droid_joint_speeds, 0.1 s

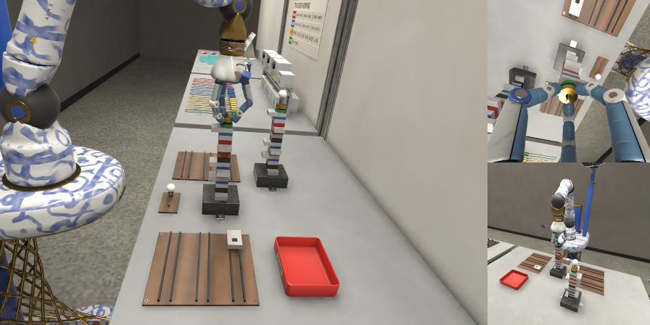R joints -2 14 8 97 -2 69 -158, 486 66 266, 0 0 -100, -98 20 0, 25, tips 0 -21 146, 17 10 145, -17 10 146. Torso joints 581. Base. Camera 441 -706 513, 12 89 -43, 99 -8 10

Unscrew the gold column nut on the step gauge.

[-0.21, 0.01, -0.22, -0.02, 0.05, 0.00, 2.01, 0.81, 0.000, 0.000, 0.000, 0.003, 0.012, 0.002, -0.006, 0.014, 0.003, 0.000, 0.000, 0.000, 0.00]
